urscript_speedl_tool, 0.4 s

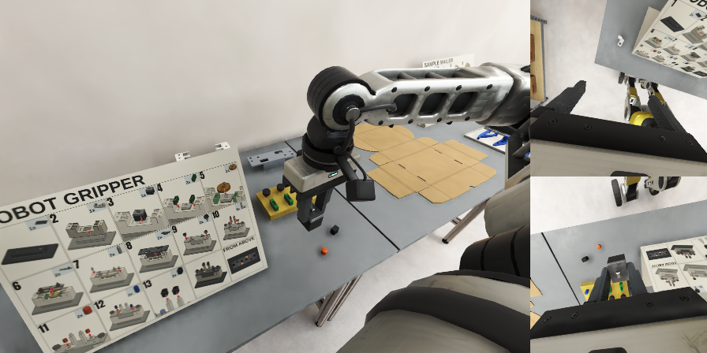R 86 305 252, 0 100 0, -87 0 -49, 30. L -391 146 -19, 0 100 0, 85 0 52, 110. Base. Head -31 41. Camera 508, 0 66 75, 100 0 0

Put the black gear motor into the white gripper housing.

speedl(in_tool([0.000, 0.000, 0.000, 0.00, 0.00, 0.00]), a=5) # right
rq_move(255) # right
speedl(in_tool([0.000, 0.000, 0.000, 0.00, 0.00, 0.00]), a=5) # left
rq_move(0) # left
set_base([0.000, 0.000, 0.066])
set_head([0.00, 0.00])
